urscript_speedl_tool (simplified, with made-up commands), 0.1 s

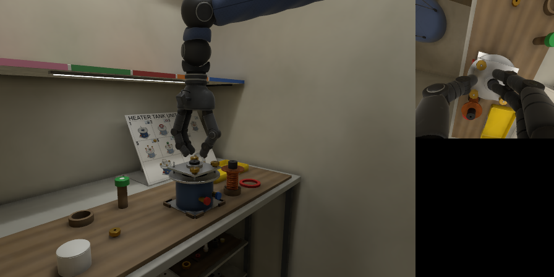R -33 148 678, 0 100 1, -86 -1 50, 27, tips 0 -26 176, 15 24 178, -15 24 178. Base. Camera 344, 0 17 99, 100 -1 0

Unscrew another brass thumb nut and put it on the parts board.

speedl(in_tool([-0.202, -0.046, 0.026, -0.06, 0.04, 1.33]), a=5)
rq_move(209)
set_thumb([0.000, 0.000, 0.000])
set_index([0.000, 0.000, 0.000])
set_middle([0.000, 0.000, 0.000])
set_base([0.000, 0.000, 0.00])
